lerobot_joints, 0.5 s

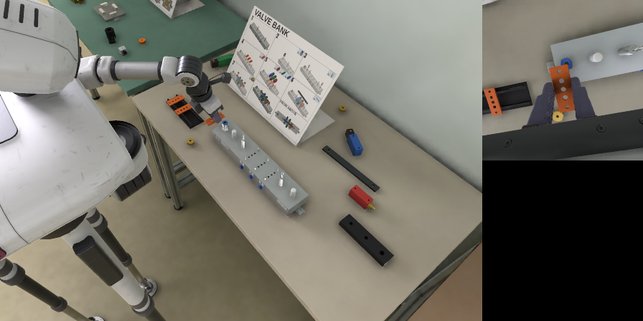R joints -97 94 79 139 91 81 -44, 586 144 112, 29 1 -96, 1 -100 0, 25. Torso joints 642. Base. Camera 180 -537 937, 36 48 -80, 80 -60 0
{"j1.pos": -96.7, "j2.pos": 94.2, "j3.pos": 79.3, "j4.pos": 138.6, "j5.pos": 91.1, "j6.pos": 81.5, "j7.pos": -43.8, "grip.pos": 23, "t1.pos": 641.9, "forward.pos": 0.0, "left.pos": 0.0, "turn_left.pos": 0.0}

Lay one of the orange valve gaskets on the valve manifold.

{"j1.pos": -78.0, "j2.pos": 100.9, "j3.pos": 74.6, "j4.pos": 140.7, "j5.pos": 86.7, "j6.pos": 83.8, "j7.pos": -65.7, "grip.pos": 0, "t1.pos": 641.6, "forward.pos": -0.1, "left.pos": 0.0, "turn_left.pos": 0.0}
